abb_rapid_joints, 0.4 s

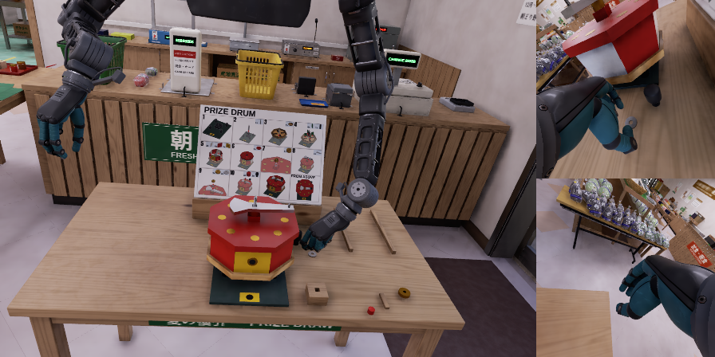R joints -24 50 -8 129 7 -70 62, 387 -342 1142, 0 0 -100, 92 -38 0, 22, tips 15 29 124, 24 66 126, 7 65 125, -10 41 66. L joints -20 28 -16 70 86 -38 -90, 224 275 827, -11 -9 -99, -60 80 0, 22, tips 16 -21 106, 17 -73 107, 6 -43 73, -10 -40 65. Torso joints 698. Base. Camera 1110 122 1516, -88 -1 -47, -7 99 10
T_ROB_R: MoveAbsJ [-24.2,49.9,-7.7,129.5,7.3,-69.6,62.2], vmax, fine, tool0;
T_ROB_R: g_MoveTo 22.0;
T_ROB_R: Set_thumb [15.1,28.6,124.2];
T_ROB_R: Set_index [23.6,65.7,125.7];
T_ROB_R: Set_middle [6.7,65.4,125.2];
T_ROB_R: Set_ring [-9.9,40.5,65.7];
T_ROB_L: MoveAbsJ [-20.1,27.9,-16.3,69.7,85.8,-37.7,-90.0], vmax, fine, tool0;
T_ROB_L: g_MoveTo 22.3;
T_ROB_L: Set_thumb [16.3,-20.7,106.1];
T_ROB_L: Set_index [16.6,-72.7,107.3];
T_ROB_L: Set_middle [5.9,-43.5,73.4];
T_ROB_L: Set_ring [-9.9,-40.3,64.8];
Set_torso [697.8];
Set_base [0.0,0.0,0.0];

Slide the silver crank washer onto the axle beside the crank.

T_ROB_R: Set_thumb [15.1,28.7,124.2];
T_ROB_R: Set_index [23.6,65.8,125.7];
T_ROB_R: Set_middle [6.7,65.4,125.1];
T_ROB_R: Set_ring [-9.9,39.7,65.3];
T_ROB_L: MoveAbsJ [-19.5,27.2,-16.3,68.4,86.0,-37.5,-91.0], vmax, fine, tool0;
T_ROB_L: Set_thumb [16.2,-20.3,106.3];
T_ROB_L: Set_index [16.7,-72.7,107.5];
T_ROB_L: Set_middle [6.2,-43.5,74.3];
T_ROB_L: Set_ring [-9.9,-40.3,65.1];
